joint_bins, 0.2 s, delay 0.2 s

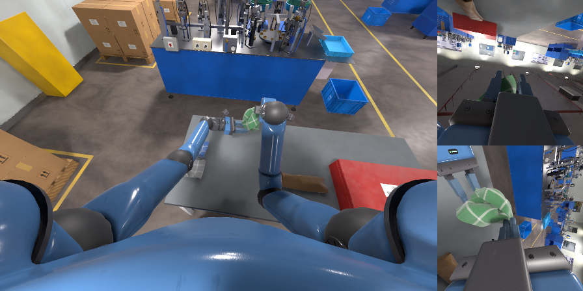R joints -5 18 127 -10 -97 -82, 604 -203 1194, 75 -10 -65, 65 -9 76, 2. L joints -15 41 35 84 -72 78, 626 -153 1031, 1 -98 -18, 100 1 1, 36. Torso joints 771. Base. Head 0 58. Camera 99 0 1682, 53 0 -85, 0 -100 0

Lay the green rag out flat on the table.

128 128 128 128 128 128 0 128 128 127 128 128 127 60 128 128 128 128 128 128
